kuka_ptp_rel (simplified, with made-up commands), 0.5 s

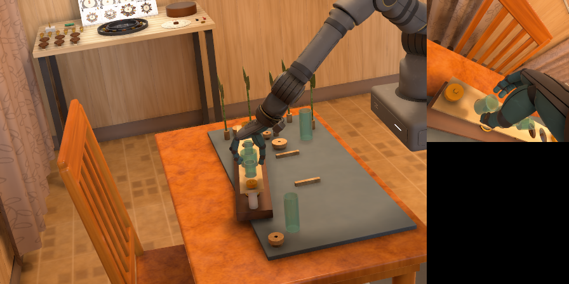R joints -34 44 -13 89 140 -31 -97, 575 156 141, -1 -1 -100, 91 -42 -1, 42, tips 13 12 105, 18 67 106, 3 67 105. Torso joints 573. Base. Camera 752 1483 845, -6 -90 -43, -99 12 -11

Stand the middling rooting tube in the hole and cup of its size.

PTP_REL {A1 -0.06, A2 -1.77, A3 0.06, A4 0.93, A5 -0.53, A6 -0.26, A7 0.19}
GRIP(42.4)
